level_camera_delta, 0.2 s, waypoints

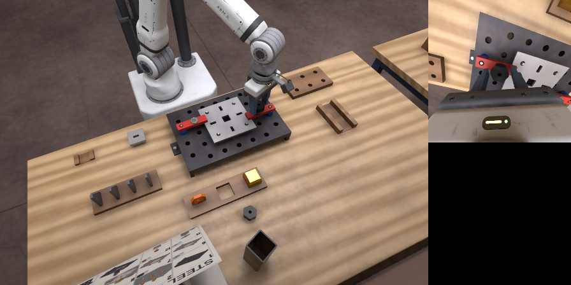R 115 634 561, 0 100 0, -71 0 -70, 49. Base. Camera 1522, -4 83 55, 100 5 0

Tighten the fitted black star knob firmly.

R500500500500501500486
